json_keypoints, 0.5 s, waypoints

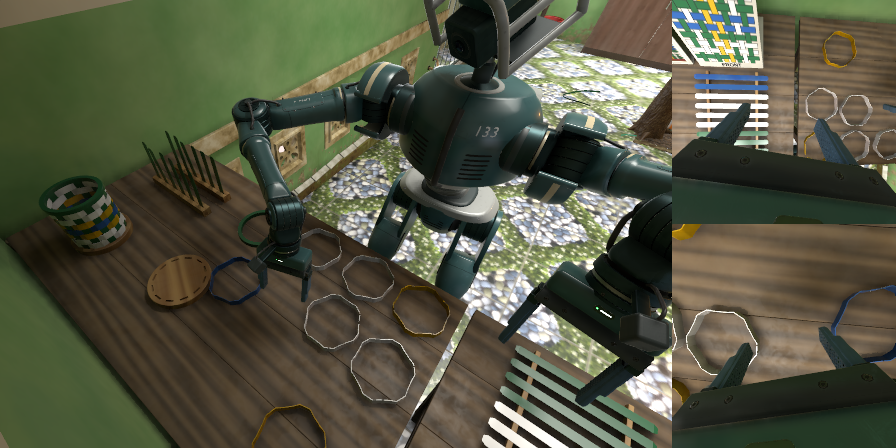R 498 -185 80, 23 6 -97, 26 -97 0, 93. L 487 268 319, 38 -9 -92, -25 -97 0, 90. Base. Camera 761 125 732, -57 -37 -74, -56 83 2
{"right": {"points": [469.5, -192.5, 195.9, 482.9, -131.0, 79.2, 512.4, -239.9, 79.8]}, "left": {"points": [441.7, 279.8, 429.8, 473.8, 215.4, 319.3, 500.8, 321.6, 319.6]}, "base": [0.0, 0.0, 0.000]}

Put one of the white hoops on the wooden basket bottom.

{"right": {"points": [471.1, -82.0, 191.4, 457.1, -25.6, 72.2, 508.2, -126.2, 72.0]}, "left": {"points": [442.3, 281.0, 429.9, 473.5, 215.8, 319.6, 501.1, 321.8, 319.1]}, "base": [-1.0, 0.0, -0.001]}
